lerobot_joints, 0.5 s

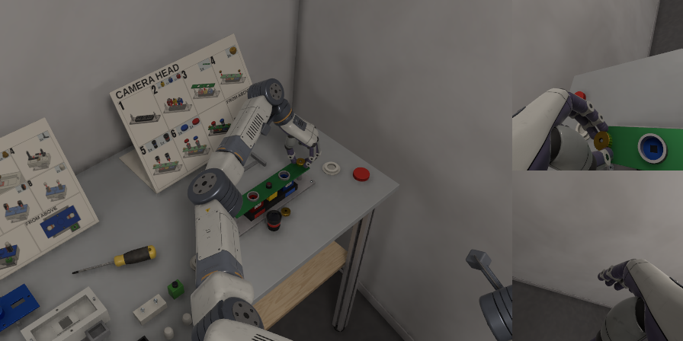R joints 117 13 -83 93 -100 96 -101, 520 43 274, 0 0 -100, 100 0 0, 96, tips 15 -12 123, 21 106 124, 4 106 125, -13 107 122, -28 104 102. L joints 51 81 -24 38 102 -93 -75, 411 739 80, 1 0 -100, -85 53 -1, 18, tips 16 -29 125, 24 -62 125, 6 -61 125, -10 -42 56, -22 -42 51. Torso joints 606. Base. Camera -17 -206 1097, 21 67 -72, 95 -30 0
{"right_j1.pos": 116.9, "right_j2.pos": 13.0, "right_j3.pos": -82.7, "right_j4.pos": 93.4, "right_j5.pos": -99.6, "right_j6.pos": 95.6, "right_j7.pos": -100.7, "right_grip.pos": 100, "right_thumb_x.pos": 15.0, "right_thumb_y.pos": -11.9, "right_thumb_z.pos": 123.1, "right_index_x.pos": 21.1, "right_index_y.pos": 105.6, "right_index_z.pos": 124.2, "right_middle_x.pos": 4.0, "right_middle_y.pos": 106.2, "right_middle_z.pos": 125.3, "right_ring_x.pos": -12.5, "right_ring_y.pos": 106.7, "right_ring_z.pos": 121.6, "right_little_x.pos": -28.1, "right_little_y.pos": 104.4, "right_little_z.pos": 102.2, "left_j1.pos": 50.8, "left_j2.pos": 80.6, "left_j3.pos": -24.5, "left_j4.pos": 38.4, "left_j5.pos": 101.7, "left_j6.pos": -92.9, "left_j7.pos": -75.3, "left_grip.pos": 19, "left_thumb_x.pos": 15.8, "left_thumb_y.pos": -28.7, "left_thumb_z.pos": 124.5, "left_index_x.pos": 23.7, "left_index_y.pos": -62.2, "left_index_z.pos": 125.4, "left_middle_x.pos": 6.2, "left_middle_y.pos": -61.4, "left_middle_z.pos": 125.0, "left_ring_x.pos": -10.2, "left_ring_y.pos": -42.3, "left_ring_z.pos": 55.9, "left_little_x.pos": -22.1, "left_little_y.pos": -41.8, "left_little_z.pos": 50.7, "t1.pos": 605.9, "forward.pos": 0.0, "left.pos": 0.0, "turn_left.pos": 0.0}

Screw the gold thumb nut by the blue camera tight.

{"right_j1.pos": 116.8, "right_j2.pos": 13.1, "right_j3.pos": -82.7, "right_j4.pos": 93.5, "right_j5.pos": -99.6, "right_j6.pos": 95.5, "right_j7.pos": -100.7, "right_grip.pos": 100, "right_thumb_x.pos": 14.9, "right_thumb_y.pos": -11.9, "right_thumb_z.pos": 123.1, "right_index_x.pos": 21.1, "right_index_y.pos": 105.6, "right_index_z.pos": 124.3, "right_middle_x.pos": 3.9, "right_middle_y.pos": 106.2, "right_middle_z.pos": 125.3, "right_ring_x.pos": -12.6, "right_ring_y.pos": 106.7, "right_ring_z.pos": 121.6, "right_little_x.pos": -28.1, "right_little_y.pos": 104.4, "right_little_z.pos": 102.2, "left_j1.pos": 50.1, "left_j2.pos": 80.6, "left_j3.pos": -23.5, "left_j4.pos": 38.8, "left_j5.pos": 100.9, "left_j6.pos": -93.1, "left_j7.pos": -74.7, "left_grip.pos": 4, "left_thumb_x.pos": 15.1, "left_thumb_y.pos": -35.3, "left_thumb_z.pos": 123.4, "left_index_x.pos": 23.2, "left_index_y.pos": -59.4, "left_index_z.pos": 124.8, "left_middle_x.pos": 6.1, "left_middle_y.pos": -59.4, "left_middle_z.pos": 124.5, "left_ring_x.pos": -10.3, "left_ring_y.pos": -42.5, "left_ring_z.pos": 55.8, "left_little_x.pos": -21.6, "left_little_y.pos": -41.9, "left_little_z.pos": 50.9, "t1.pos": 606.0, "forward.pos": 0.0, "left.pos": -0.1, "turn_left.pos": 0.0}
